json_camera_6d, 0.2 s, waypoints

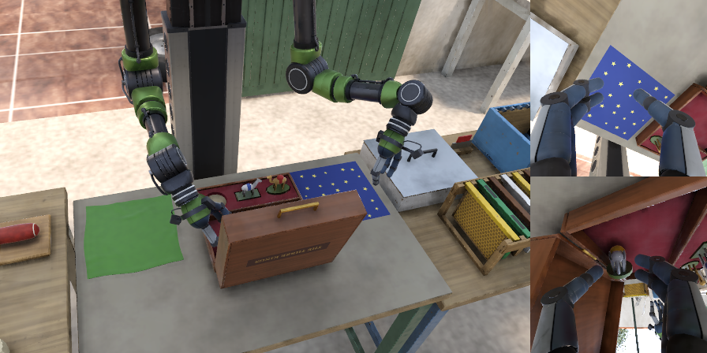R -97 143 1122, 57 55 61, -6 -71 70, 43, tips 0 -30 145, 12 30 147, -12 30 147. L 330 -3 1243, -6 76 65, -65 46 -60, 40, tips 0 29 145, 12 -28 147, -12 -28 147. Base. Camera 985, 9 -70 -71
{"right": {"position": [-0.097, 0.143, 1.122], "rotation": [-0.819, 0.434, 0.376, -0.057, -0.713, 0.698], "gripper": 0.043, "thumb": [0.000, -0.030, 0.145], "index": [0.012, 0.030, 0.147], "middle": [-0.012, 0.030, 0.147]}, "left": {"position": [0.330, -0.003, 1.243], "rotation": [0.753, 0.461, -0.469, -0.655, 0.461, -0.599], "gripper": 0.040, "thumb": [0.000, 0.029, 0.145], "index": [0.012, -0.028, 0.147], "middle": [-0.012, -0.028, 0.147]}, "base": [0.000, 0.000, 0.000]}

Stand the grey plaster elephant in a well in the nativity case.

{"right": {"position": [-0.083, 0.158, 1.138], "rotation": [-0.821, 0.430, 0.375, -0.056, -0.714, 0.697], "gripper": 0.034, "thumb": [0.000, -0.027, 0.145], "index": [0.012, 0.027, 0.146], "middle": [-0.012, 0.026, 0.146]}, "left": {"position": [0.330, -0.003, 1.243], "rotation": [0.748, 0.464, -0.475, -0.661, 0.456, -0.595], "gripper": 0.040, "thumb": [0.000, 0.030, 0.145], "index": [0.012, -0.028, 0.147], "middle": [-0.012, -0.028, 0.147]}, "base": [0.000, 0.000, 0.000]}
